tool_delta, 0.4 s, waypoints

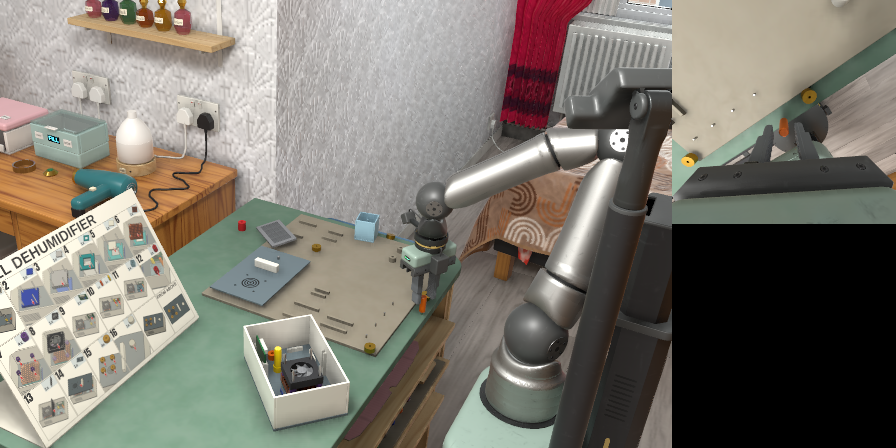R 228 870 1314, 0 100 0, 84 0 54, 30. Base. Camera 921, 2 47 88, 100 -5 0

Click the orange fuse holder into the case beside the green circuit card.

R500500503500500500500 B500500500
